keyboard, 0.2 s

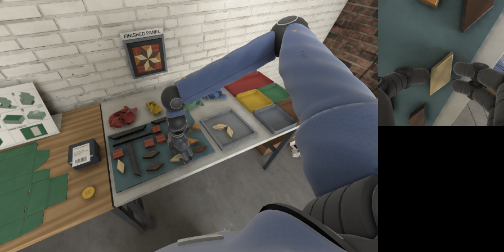R -50 708 431, 0 100 0, 72 0 -69, 34, tips 0 -29 159, 15 28 160, -15 27 160. Camera 1539, 0 74 67, 100 0 0

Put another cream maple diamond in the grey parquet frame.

> f5 s1
